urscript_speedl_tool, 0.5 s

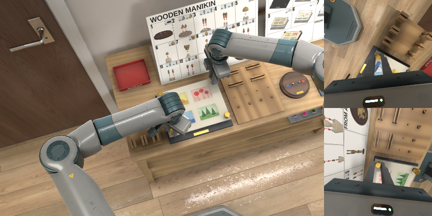R 143 1170 558, 0 100 0, 32 0 -95, 21. L -20 1170 348, 0 100 1, -81 -1 59, 21. Base. Camera 1233, -5 94 35, 100 5 0

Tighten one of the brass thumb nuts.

speedl(in_tool([0.000, 0.000, 0.000, 0.00, 0.00, 0.00]), a=5) # right
rq_move(183) # right
speedl(in_tool([0.000, 0.000, 0.000, 0.00, 0.00, 0.00]), a=5) # left
rq_move(184) # left
set_base([0.000, 0.000, 0.000])
